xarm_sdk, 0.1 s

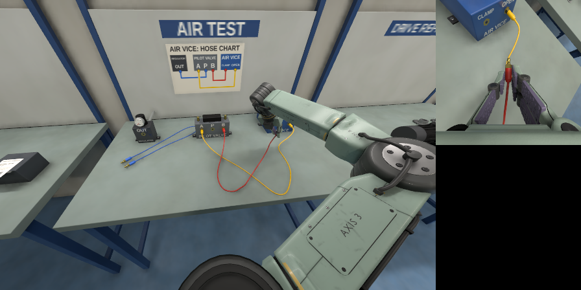R 849 -146 119, 39 -43 -81, -43 -87 25, 13. Base. Head 11 40. Camera 239 17 513, 75 15 -64, 20 -98 0
arm.set_servo_cartesian([848.9, -145.5, 119.2, 162.7, -31.7, -16.9])
arm.set_gripper_position(89)
base.move(0.0, 0.0, 0.0)
head.move(11.3, 40.0)

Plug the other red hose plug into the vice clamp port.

arm.set_servo_cartesian([864.9, -159.7, 116.2, 163.0, -32.2, -8.0])
arm.set_gripper_position(1)
base.move(-0.1, 0.0, 0.0)
head.move(11.4, 40.0)
